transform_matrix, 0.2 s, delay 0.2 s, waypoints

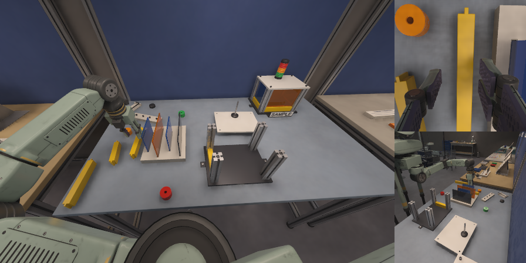R 723 150 69, 17 -4 -98, -20 -98 0, 44. Base. Camera 235 -22 500, 69 -19 -70, -27 -96 0
matrix: 0.964 -0.200 0.173 0.723 -0.197 -0.980 -0.035 0.150 0.176 0.000 -0.984 0.069; gripper: 0.044
base: 0.000 0.000 0.000

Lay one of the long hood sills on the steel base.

matrix: 0.964 -0.200 0.173 0.718 -0.197 -0.980 -0.036 0.146 0.176 0.000 -0.984 0.033
base: 0.001 0.000 -0.001
